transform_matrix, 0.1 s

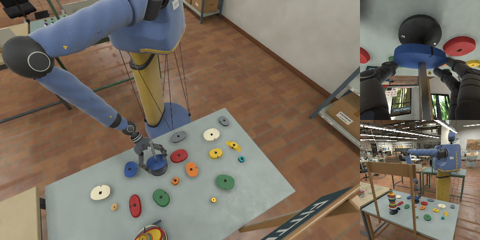R 230 -764 89, 61 -29 -74, 51 86 9, 98, tips 0 -62 177, 15 70 177, -15 46 178. Base. Camera 477 -1096 1076, -16 55 -82, 96 27 -1
matrix: -0.606 0.506 0.613 0.230 0.426 0.858 -0.287 -0.764 -0.671 0.088 -0.736 0.089; gripper: 0.098; thumb: 0.000 -0.062 0.177; index: 0.015 0.070 0.177; middle: -0.015 0.046 0.178
base: 0.000 0.000 0.000

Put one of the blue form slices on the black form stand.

matrix: -0.608 0.506 0.611 0.231 0.428 0.858 -0.285 -0.761 -0.669 0.088 -0.738 0.088; gripper: 0.093; thumb: 0.000 -0.054 0.177; index: 0.015 0.080 0.176
base: 0.000 0.000 -0.002
